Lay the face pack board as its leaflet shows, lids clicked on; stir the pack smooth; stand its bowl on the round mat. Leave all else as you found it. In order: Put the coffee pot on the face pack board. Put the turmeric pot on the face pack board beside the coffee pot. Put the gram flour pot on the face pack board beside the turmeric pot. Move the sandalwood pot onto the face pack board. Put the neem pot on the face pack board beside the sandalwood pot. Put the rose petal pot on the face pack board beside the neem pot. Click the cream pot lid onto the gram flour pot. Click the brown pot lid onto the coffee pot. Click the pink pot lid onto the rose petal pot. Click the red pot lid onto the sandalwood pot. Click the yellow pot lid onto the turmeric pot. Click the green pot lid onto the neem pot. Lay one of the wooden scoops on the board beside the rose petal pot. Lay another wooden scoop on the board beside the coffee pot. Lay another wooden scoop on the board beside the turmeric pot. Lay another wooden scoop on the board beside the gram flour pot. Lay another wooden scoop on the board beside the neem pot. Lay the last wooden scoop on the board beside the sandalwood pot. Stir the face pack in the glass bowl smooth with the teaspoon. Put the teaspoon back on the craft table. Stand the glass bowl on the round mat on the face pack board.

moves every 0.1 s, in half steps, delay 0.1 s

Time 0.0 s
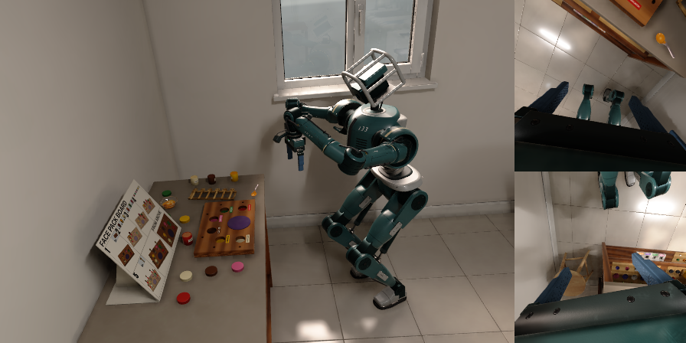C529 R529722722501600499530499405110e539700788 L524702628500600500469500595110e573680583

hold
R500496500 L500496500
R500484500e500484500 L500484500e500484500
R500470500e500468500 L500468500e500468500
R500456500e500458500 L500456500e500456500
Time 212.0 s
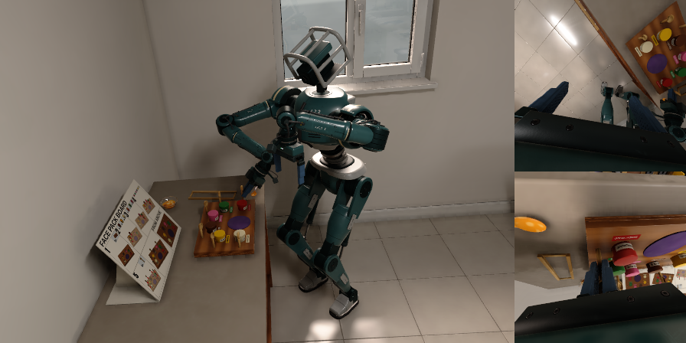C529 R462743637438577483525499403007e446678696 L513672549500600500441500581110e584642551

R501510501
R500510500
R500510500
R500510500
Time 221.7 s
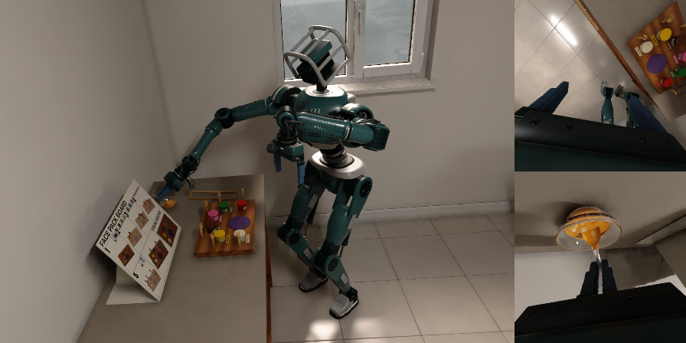C529 R362741644429558459549499413008e443677719 L513672549500600500441500581110e584641551

R470500496
R478500482
R488498472
R504498470
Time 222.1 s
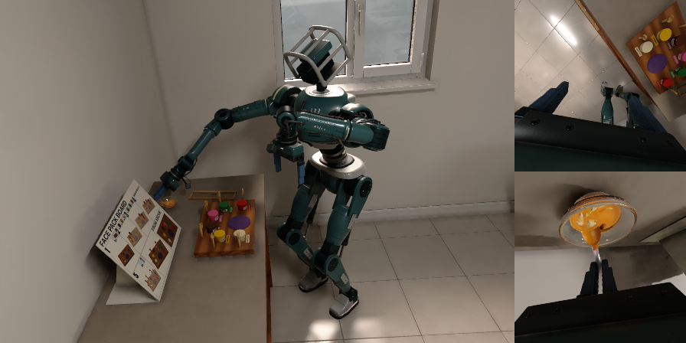C529 R357741644430558459550499413008e443677714 L513672549500600500441500581110e584641551

R518498473
R529500484
R534502502
R529502522
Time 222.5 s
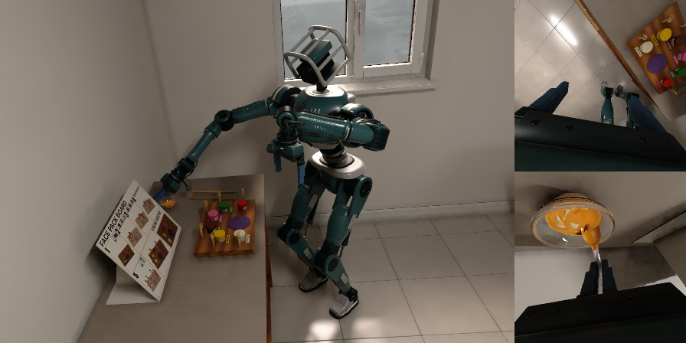C529 R360741639430558459550499413008e443677712 L513672549500600500441500581110e584641551

R516500538
R498498540
R477500530
R462504514
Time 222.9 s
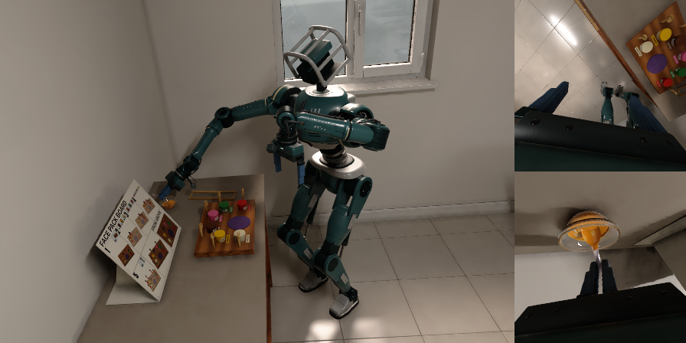C529 R363741645430558459549499413008e443677720 L513672549500600500441500581110e584641551

R460502492
R470500477
R485498464
R505498460
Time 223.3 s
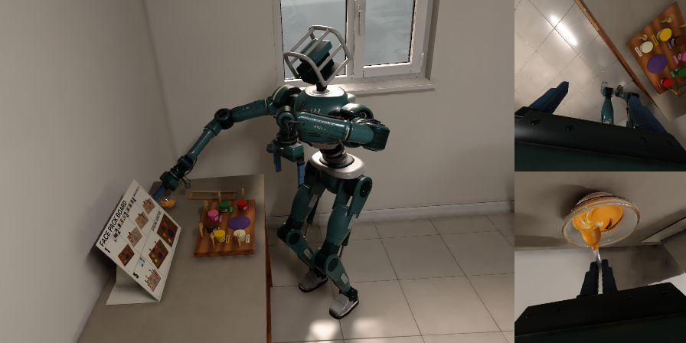C529 R356742645430558459550499413008e443677713 L513672549500600500441500581110e584641551

R523498467
R536500485
R540500508
R532500525
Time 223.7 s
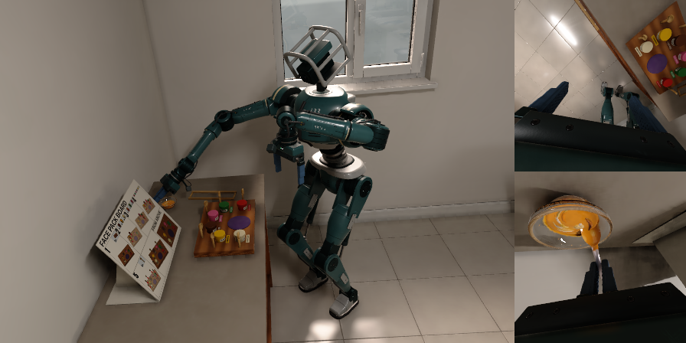C529 R360741638430558459550499413008e444677711 L513672549500600500441500581110e584641551

R515500536
R494502536
R475502529
R464502515
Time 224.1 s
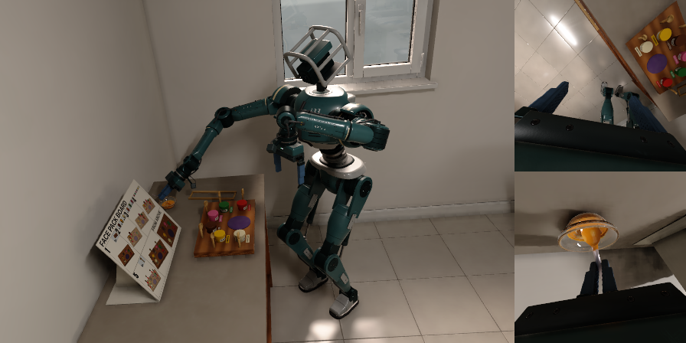C529 R363741645430558459550499413008e443677720 L513672549500600500441500581110e584641551

R459500497
R468500478
R485498464
R506498462
